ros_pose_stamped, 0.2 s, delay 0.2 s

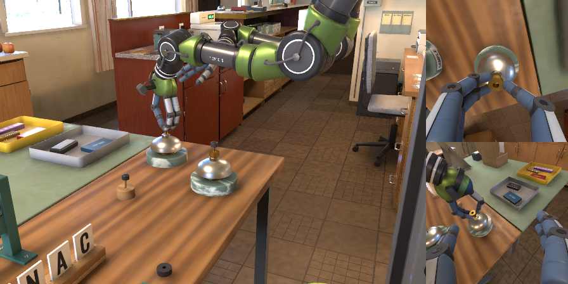R 591 -146 213, 61 58 -54, 65 -76 -7, 126, tips 0 -75 146, 12 74 147, -12 74 147. L 618 16 112, 0 0 -100, 81 -59 0, 18, tips 0 18 145, 12 -18 146, -12 -16 146. Camera 216 1053 465, 23 -91 -35, -97 -24 0
right_pose: {position: {x: 0.5906, y: -0.1455, z: 0.2134}, orientation: {x: -0.829, y: -0.290, z: -0.436, w: 0.195}}
right_gripper: {position: 0.1261}
right_thumb: {thumb_x: 0.0000, thumb_y: -0.0748, thumb_z: 0.1456}
right_index: {index_x: 0.0115, index_y: 0.0736, index_z: 0.1467}
right_middle: {middle_x: -0.0115, middle_y: 0.0736, middle_z: 0.1467}
left_pose: {position: {x: 0.6178, y: 0.0159, z: 0.1116}, orientation: {x: -0.891, y: -0.453, z: 0.002, w: 0.000}}
left_gripper: {position: 0.0177}
left_thumb: {thumb_x: 0.0000, thumb_y: 0.0179, thumb_z: 0.1445}
left_index: {index_x: 0.0115, index_y: -0.0175, index_z: 0.1461}
left_middle: {middle_x: -0.0115, middle_y: -0.0163, middle_z: 0.1463}

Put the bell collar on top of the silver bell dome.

right_pose: {position: {x: 0.5906, y: -0.1456, z: 0.2134}, orientation: {x: -0.829, y: -0.290, z: -0.436, w: 0.195}}
left_pose: {position: {x: 0.6174, y: 0.0162, z: 0.1022}, orientation: {x: -0.891, y: -0.453, z: 0.001, w: -0.001}}
left_gripper: {position: 0.0031}
left_thumb: {thumb_x: 0.0000, thumb_y: 0.0110, thumb_z: 0.1424}
left_index: {index_x: 0.0115, index_y: -0.0112, index_z: 0.1438}
left_middle: {middle_x: -0.0115, middle_y: -0.0102, middle_z: 0.1442}
